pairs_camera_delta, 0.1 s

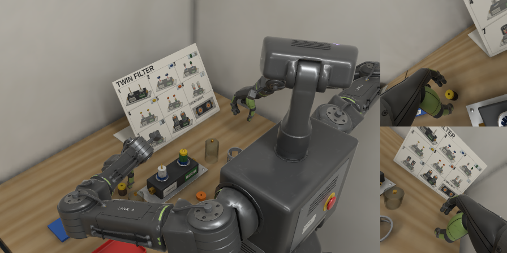R 193 -44 1517, -1 78 62, -72 -44 54, 42, tips 15 18 125, 23 75 125, 6 75 125, -10 40 66, -21 39 60. L -224 176 1348, -1 78 62, 84 35 -43, 53, tips 15 -13 124, 24 -81 125, 6 -81 125, -10 -40 66, -21 -39 60. Base. Camera 1862, 1 -78 -62

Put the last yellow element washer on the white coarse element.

R: position x=+0 y=+0 z=+0 grip=+1 index index_x=+0 index_y=+0 index_z=+0 middle middle_x=+0 middle_y=+0 middle_z=+0 ring ring_x=+0 ring_y=+0 ring_z=+0 little little_x=+0 little_y=+0 little_z=+0 | L: position x=-1 y=+0 z=+1 rotation rx=+0.2 ry=-0.2 rz=+0.0 grip=-1 thumb thumb_x=+0 thumb_y=+0 thumb_z=+0 index index_x=+0 index_y=+0 index_z=+0 middle middle_x=+0 middle_y=+0 middle_z=+0 ring ring_x=+0 ring_y=+0 ring_z=-1 little little_x=+0 little_y=+0 little_z=+0 | base forward=+0 left=+0 turn_left=+0.0
